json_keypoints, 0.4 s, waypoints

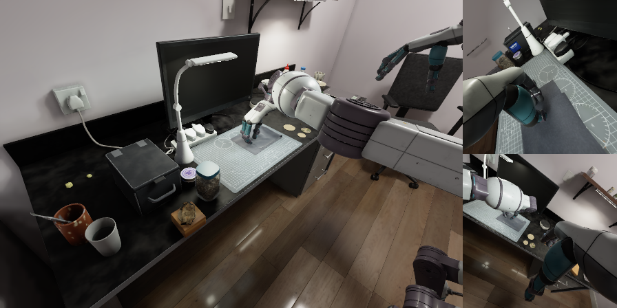R 570 -109 335, 0 0 -100, 100 0 0, 119, tips 21 -14 152, 30 130 154, 6 130 155. L 963 146 23, -1 0 -100, -4 -100 0, 23, tips 22 -36 153, 30 -80 154, 6 -80 154. Camera 498 785 530, 53 -59 -61, -71 -70 6
{"right": {"points": [570.4, -108.6, 455.5, 500.9, -108.6, 335.5, 639.9, -108.6, 335.5], "thumb": [21.3, -13.6, 151.9], "index": [29.9, 129.6, 153.6], "middle": [5.7, 130.2, 154.5]}, "left": {"points": [964.1, 146.4, 143.3, 962.5, 124.5, 23.4, 964.0, 167.4, 23.2], "thumb": [21.5, -36.4, 152.9], "index": [29.7, -79.9, 154.2], "middle": [5.6, -79.6, 154.3]}}

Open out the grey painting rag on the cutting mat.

{"right": {"points": [570.5, -108.9, 455.3, 501.0, -109.0, 335.3, 640.0, -109.0, 335.3]}, "left": {"points": [963.3, 148.7, 141.3, 962.3, 127.2, 21.3, 964.2, 170.3, 21.3], "thumb": [21.8, -36.4, 152.8], "middle": [5.6, -79.0, 154.6]}}
